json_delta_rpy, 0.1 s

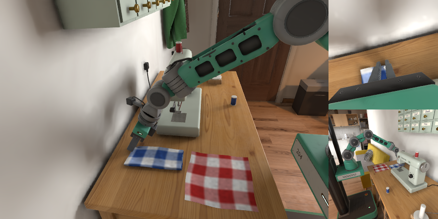R 740 -64 22, 50 -1 -87, -2 -100 0, 16. Camera 487 441 511, 19 -83 -52, -98 -19 -6

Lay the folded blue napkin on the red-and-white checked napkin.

{"arm": {"position": {"x": -3.8, "y": 3.4, "z": 13.8}, "grip": 0.20}}
